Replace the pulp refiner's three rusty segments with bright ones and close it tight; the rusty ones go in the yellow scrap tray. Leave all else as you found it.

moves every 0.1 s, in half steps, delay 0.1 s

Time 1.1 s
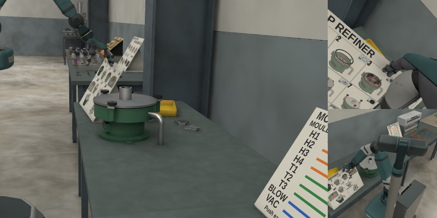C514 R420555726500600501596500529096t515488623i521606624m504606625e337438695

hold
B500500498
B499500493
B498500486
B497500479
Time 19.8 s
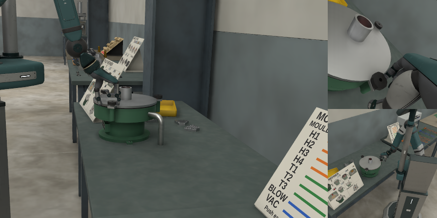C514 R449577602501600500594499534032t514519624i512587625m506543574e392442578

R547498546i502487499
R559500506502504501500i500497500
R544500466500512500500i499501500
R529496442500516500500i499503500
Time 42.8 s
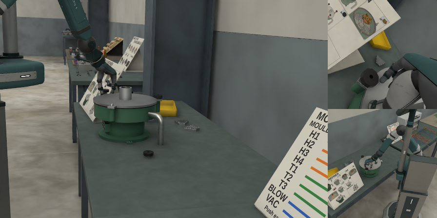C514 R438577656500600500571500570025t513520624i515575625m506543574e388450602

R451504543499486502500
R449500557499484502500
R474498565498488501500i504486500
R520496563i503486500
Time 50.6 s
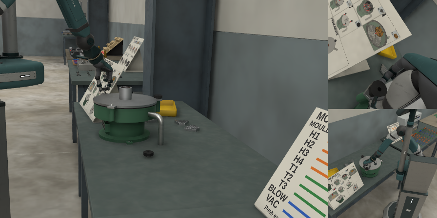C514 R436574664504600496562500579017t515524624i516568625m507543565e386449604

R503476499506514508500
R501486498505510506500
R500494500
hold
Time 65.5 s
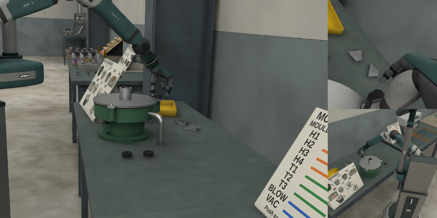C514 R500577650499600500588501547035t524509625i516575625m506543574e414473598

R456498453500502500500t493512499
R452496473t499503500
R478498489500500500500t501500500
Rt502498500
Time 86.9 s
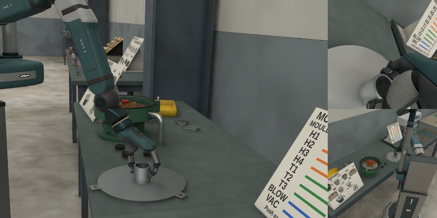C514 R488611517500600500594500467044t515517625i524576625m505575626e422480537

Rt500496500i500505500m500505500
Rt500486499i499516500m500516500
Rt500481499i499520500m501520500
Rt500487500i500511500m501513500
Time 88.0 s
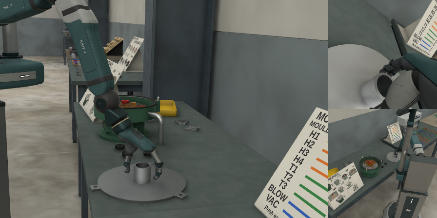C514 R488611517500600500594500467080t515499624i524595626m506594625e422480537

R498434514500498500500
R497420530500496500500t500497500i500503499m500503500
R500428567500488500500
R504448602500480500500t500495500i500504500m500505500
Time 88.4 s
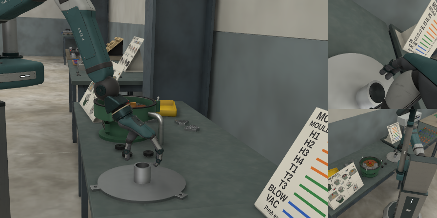C514 R487600520500600500595500468082t515499624i524595626m506595625e418470539

R506462621500476500500t500497500
R505466627502476501500t500496500i500504500m500504500
R504468629502476501500
R507470628502476501500t500497500i500503500m500504501
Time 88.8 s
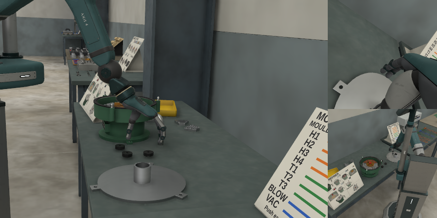C514 R488590542500600500599500483092t515493624i524600625m506600625e415462551

R504470629499474502500m500503500
R498468627500474500500t500498499i499502500m500503500
R491466625500476500500
R482470624502476501500t500498499i500502499m500502500
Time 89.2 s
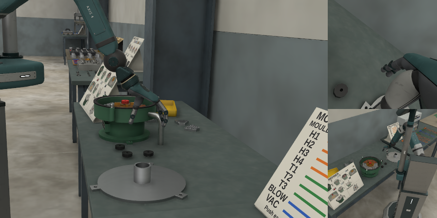C514 R488584568500600500600500501096t515491624i524604625m506604625e412457563

R476470625502476501500
R468470622500474500500t500498500
R461464620500474500500
R453462619502474501500
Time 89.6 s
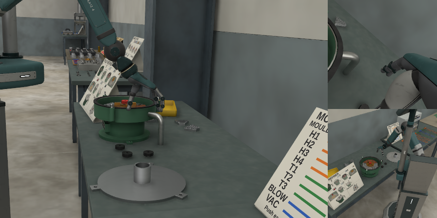C514 R484578592500600500598500519096t515488623i524602626m506606625e407453574

R448462620502476501500
R447464618502476501500
R446466615500474500500
R444474613499474502500
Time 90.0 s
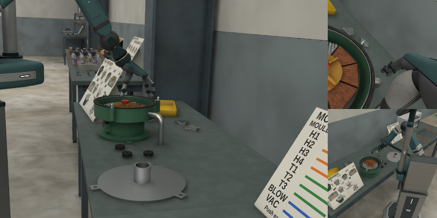C514 R474570616500600500593500536096t515487623i524602626m506606625e398448582

R449494604502478501500
R456518587502482501500
R471534554502488501500
R484536524
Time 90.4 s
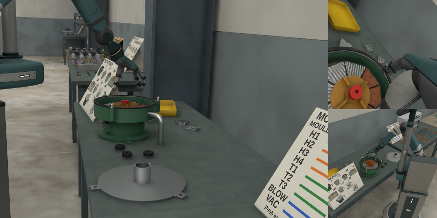C514 R464568636500600500586500551096t515488623i524602626m506606625e394447590

R494524506
R497508501500500500500
R497500501
hold
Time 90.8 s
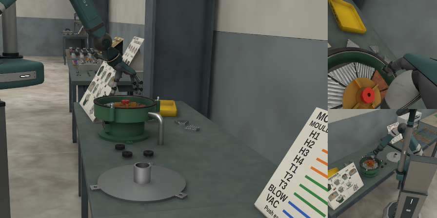C514 R462573639500600500585500553096t515488623i524602626m506606625e396450592

hold
hold
Ri500504499m500499500
Ri497504498m499485500
Ri494503498m498459488
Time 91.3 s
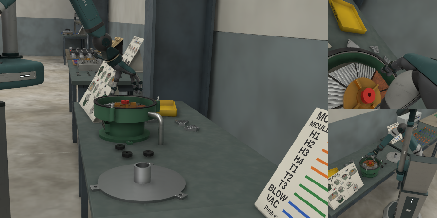C514 R462573639500600500585500553096t515487623i524604625m506605625e396450592

Ri493501499m499445465
Rm501457453
Ri497500500m501480463
hold
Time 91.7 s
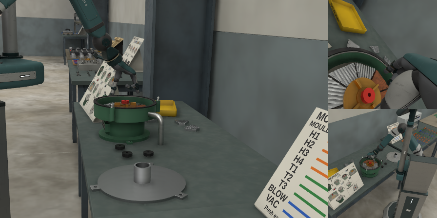C514 R462573639500600500585500553073t515487623i516606624m505546585e396450592

hold
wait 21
Rt500507501i500494501
Rt500517502i500482502
hold
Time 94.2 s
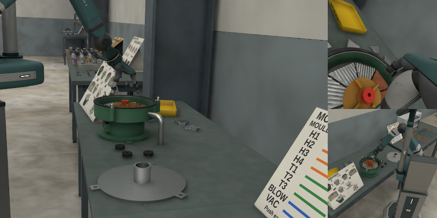C514 R462573639500600500585500553069t515489623i515604624m506543575e396450592

Rt500512500i500487500
Rt500510500i500489500
Rt500512500i500489500
Rt500512500i500489500
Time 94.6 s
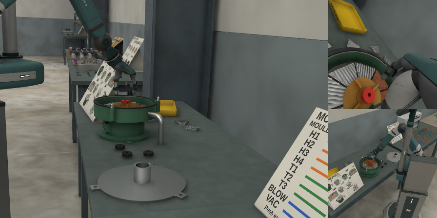C514 R462573639500600500585500553042t515507625i515584625m506543575e396450592

Rt500510500i500495500
Rt500499500i500497500
Rt501512498i502484497m501500498
Rt500501499i500497499m501500500
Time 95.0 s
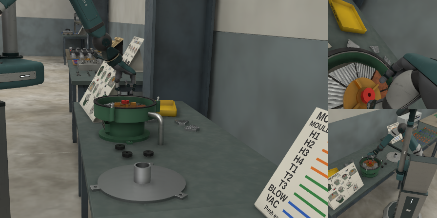C514 R462573639500600500585500553026t515518625i515575626m506543575e396450592

Rt501516497i501486497m500500498
Rt499498500i498507501m500500501
R500506500t499497501
R501514498i499509502
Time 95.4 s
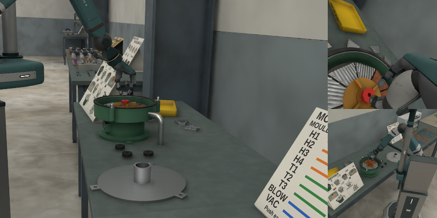C514 R462573639500600500585500553011t516528623i516564624m506543573e396450592

R501524498
R501532498i500501500
R500530500
R501526498
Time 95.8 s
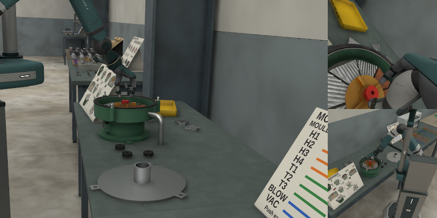C514 R462578638500600500585500553022t515521624i515573626m507543574e398452594

R499514475500504500500
R499506449500510500500
R487502467500504500500
R476500511500494500500
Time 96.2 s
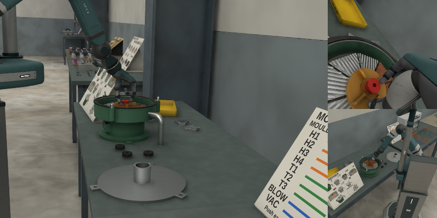C514 R462581634500600500586500550022t515521624i515573625m507543574e400453593

R465500546500488500500
R462500555500486500500
R489502555499490502500i502490500
R531502547i502489500
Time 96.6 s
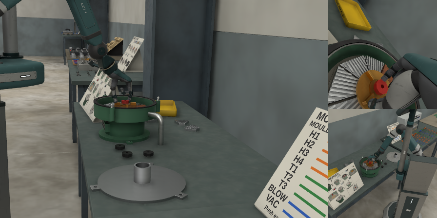C514 R457581639500600500583500555026t515521624i514580626m507543574e398453595

R553502518500504500500i501497500
R548500481500508500500i500501500
R534498452500512500500
R534496439501514498500
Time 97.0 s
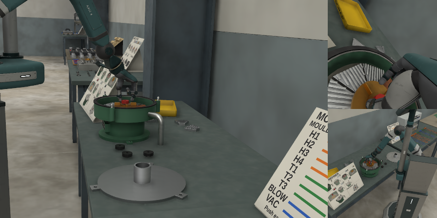C514 R464582643499600499584501555025t520518625i516571626m507543574e401456597

R508498440501510498500t490506499
R473498439t484505499i499496499
R454500473500496500500t495513497i501486497m500500497
R455500515498490499500t497521495i502472493
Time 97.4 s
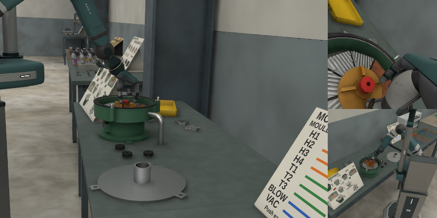C514 R464581632500600500587500549028t520518625i516579626m507543574e401453592

R464502548498486499500t501525493i503474491m500500497
R467504559499486502500t499492502i500510502m500500502
R484504579499488502500i500514502
R493498510498500499500i500515503 B500500500
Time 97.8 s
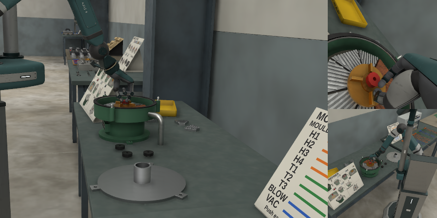C514 R461581633500600500585500553000t517538620i515563623m507543572e399452593

R490506491i501508501
R497502476i500503501
R497502491i500498500
Ri500495500
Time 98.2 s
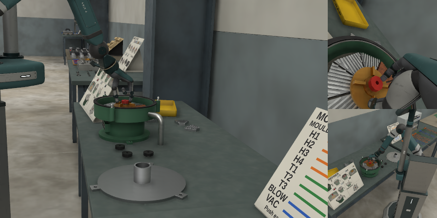C514 R460581634501600500585500553027t515521624i515582626m507543574e399452593

Ri500493500
R498500501i501492500
Ri501492499
R497500503i501492499
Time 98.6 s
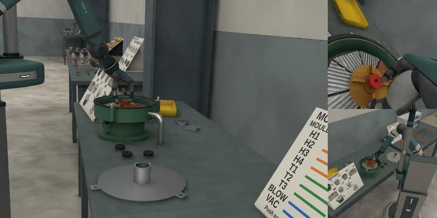C514 R460581634501600500585500552025t515521624i514579626m507543574e399452593

R497500503i502491499
Ri502490499
R495498503t500493500i502498499
hold
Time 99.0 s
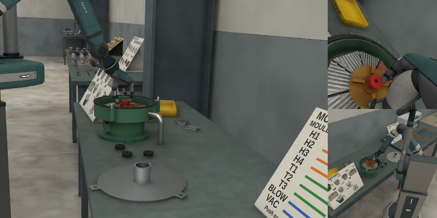C514 R460581634500600500585500552025t515521624i514577626m507543574e399452593

Ri502499499
Ri502498500
R498498508
R502500515500498500500
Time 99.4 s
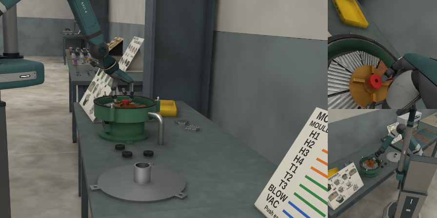C514 R460581634500600499585500552032t515514624i515579625m507543574e399452593

R506500521i501497500
R508502523500498500500
R507502519i500499500
Ri499502500
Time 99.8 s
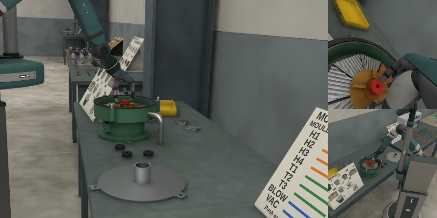C514 R461581637500600500585500553031t515514624i516577625m507543574e399454594

R502500501
Rt500505500i499496500
hold
Rt500505500
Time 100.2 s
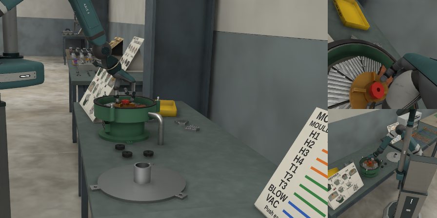C514 R462582638500600500584500554031t515515624i515578625m507543574e400454595

Rt500502500i500498500
Rt501512498i501489498m500500498
Rt500503500i500497500m499500500
Rt500512498i501489498m500500498
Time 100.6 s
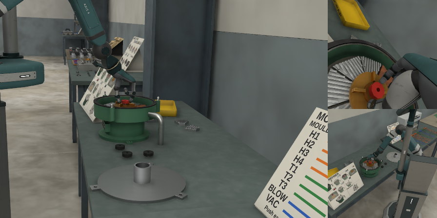C514 R462582638500600500584500554021t515521624i515571625m507543574e400454595

Rt500496501i500504501m500500501
Rt500495501i500505501
R498498501500500500500t500493501i500506501
Rt500497500i500502500
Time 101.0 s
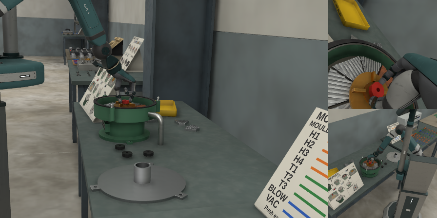C514 R462582638500600500584500554019t515523624i516571625m506543573e400454595

hold
hold
R501500498
hold
R501500498
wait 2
R501498469500506500500
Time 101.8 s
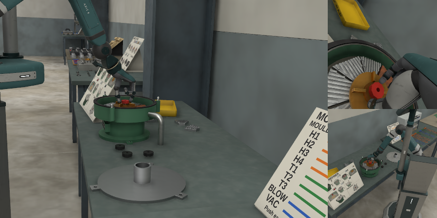C514 R462581638500600500584500554023t515520624i516573625m506543574e400454595

R497496447500510500500
R485498473500502500500
R473498521500492500500
R467500548500488500500
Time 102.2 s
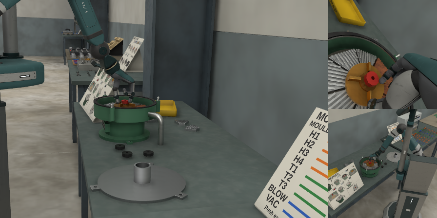C514 R461581632500600500586500551023t515520624i516573625m506543574e399452592

R467502555500486500500i502494500
R499502554i503489499
R540500547i502489499
R554502514499504502500i500498500
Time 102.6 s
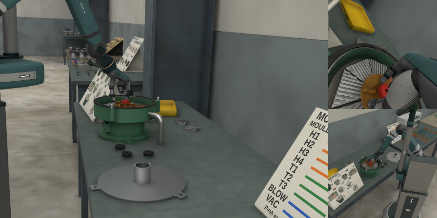C514 R457581642501600500582500557023t515520624i515574625m506543574e398453596

R545502476500510500500i499501500
R536500450500512500500
R531500440501512498500t491504500
R500500444501508498500t490510500
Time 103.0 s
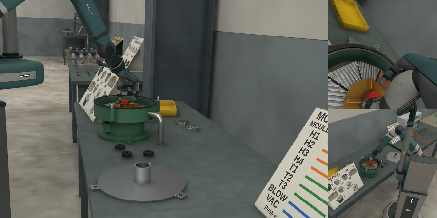C514 R466581640499600499585501553030t524513625i515572625m506543574e401456595

R459498456t493510499
R442496491500496500500t499503500
R453498525500490500500t501499500
R467502548500486500500
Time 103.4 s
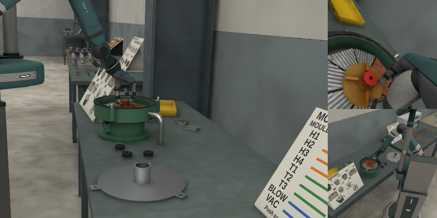C514 R461581632500600500586500550020t513523624i515572625m506543574e399452592

R471506556498486501500i502497500
R500508554i502494500
R538510547i502494501
R552504514499504502500i500498500
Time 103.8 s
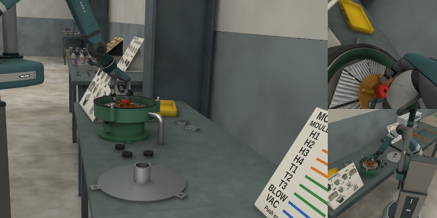C514 R458581642501600499582500557023t515521624i515574625m506543574e398453596

R543500475500510500500i500501500
R538500451501512498500
R534500443501512498500t491505499
R498502445501508498500t490511499
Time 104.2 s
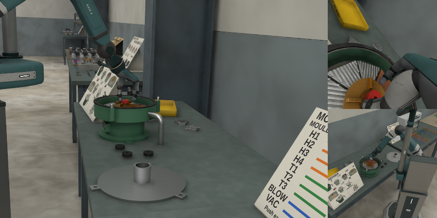C514 R466581640500600499585501553031t523511625i515572625m506543574e402456595

R453500456t496509499
R438498490500496500500t500502500
R452498527500490500500t502499500
R464500550499486502500
